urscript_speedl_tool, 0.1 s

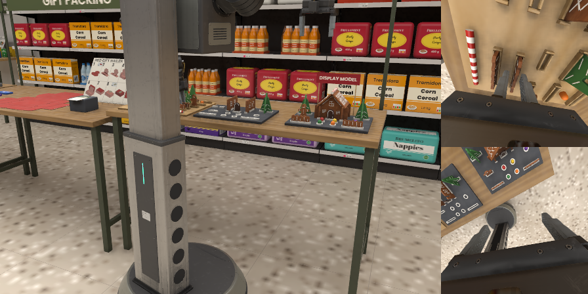R 366 37 1540, 0 100 0, 76 0 -65, 110. L -201 396 1980, 16 98 -8, 43 0 90, 24. Base. Camera 1285, 0 31 95, 100 0 0

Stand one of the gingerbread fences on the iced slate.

speedl(in_tool([0.000, 0.000, 0.000, 0.00, 0.00, 0.00]), a=5) # right
rq_move(0) # right
speedl(in_tool([0.000, 0.000, 0.000, 0.00, 0.00, 0.00]), a=5) # left
rq_move(255) # left
set_base([0.000, 0.000, 0.00])
